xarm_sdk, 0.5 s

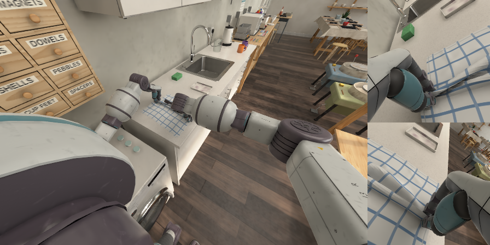R 605 318 930, 1 1 -100, 100 -9 1, 0, tips 22 45 153, 30 62 155, 7 59 152. L 637 631 931, 0 4 -100, -98 -18 -1, 0, tips 22 -45 154, 31 -62 155, 7 -58 153. Head 33 49. Camera 108 42 1535, 56 36 -75, 54 -84 0
right.set_servo_cartesian([604.8, 317.6, 930.5, 179.5, -0.7, 84.7])
right.set_gripper_position(0)
right.move_thumb(21.9, 45.1, 153.3)
right.move_index(29.7, 61.7, 154.6)
right.move_middle(6.9, 58.9, 152.2)
left.set_servo_cartesian([637.1, 631.2, 931.3, -179.4, 2.2, -79.5])
left.set_gripper_position(0)
left.move_thumb(22.1, -45.1, 153.9)
left.move_index(30.7, -61.8, 154.7)
left.move_middle(6.7, -58.1, 153.0)
head.move(33.0, 48.6)

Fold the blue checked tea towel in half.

right.set_servo_cartesian([606.0, 319.7, 926.5, 179.4, -0.6, 84.7])
right.move_thumb(25.9, 78.8, 138.8)
right.move_index(28.5, 38.7, 143.3)
right.move_middle(6.7, 53.1, 148.9)
left.set_servo_cartesian([637.5, 629.5, 926.2, -179.3, 2.2, -79.5])
left.move_thumb(25.1, -80.5, 138.5)
left.move_index(28.3, -38.4, 143.7)
left.move_middle(7.1, -50.7, 149.0)
